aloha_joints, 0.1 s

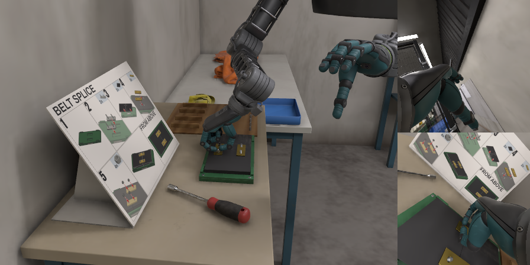R joints 33 11 -65 82 -1 -96 93, 507 -58 23, -6 -6 -100, 79 -61 -1, 0, tips 17 35 106, 20 55 108, 7 45 63, -10 43 56. L joints -9 45 -14 130 -44 -52 78, 538 324 299, 79 22 -57, -55 -15 -82, 96, tips 15 12 123, 21 -106 124, 4 -106 125, -13 -107 122. Torso joints 551. Base. Camera 1045 698 479, -49 -78 -39, -84 54 -2
[-0.166, 0.790, -0.250, 2.263, -0.765, -0.915, 1.358, 1.00, 0.015, 0.012, 0.123, 0.021, -0.106, 0.124, 0.004, -0.106, 0.125, -0.013, -0.107, 0.122, 0.584, 0.197, -1.136, 1.432, -0.023, -1.678, 1.627, 0.00, 0.017, 0.035, 0.106, 0.020, 0.055, 0.108, 0.007, 0.045, 0.063, -0.010, 0.043, 0.056, 0.551, 0.000, 0.000, 0.000]

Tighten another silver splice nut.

[-0.165, 0.790, -0.250, 2.262, -0.765, -0.914, 1.358, 1.00, 0.015, 0.012, 0.123, 0.021, -0.106, 0.124, 0.004, -0.106, 0.125, -0.013, -0.107, 0.122, 0.598, 0.226, -1.161, 1.459, 0.006, -1.637, 1.583, 0.00, 0.017, 0.034, 0.106, 0.019, 0.055, 0.108, 0.007, 0.044, 0.064, -0.010, 0.042, 0.057, 0.551, 0.000, 0.000, 0.000]
